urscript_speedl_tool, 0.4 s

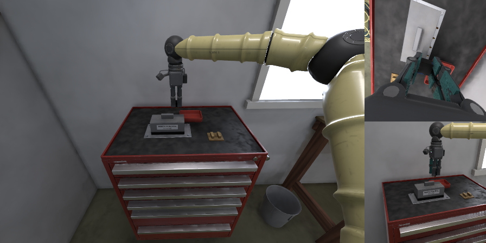R -28 270 615, 0 100 -1, -4 1 100, 27. Camera 416, 0 53 85, 100 0 0

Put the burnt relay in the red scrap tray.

speedl(in_tool([-0.151, 0.164, 0.059, 0.00, 0.00, 0.00]), a=5)
rq_move(255)
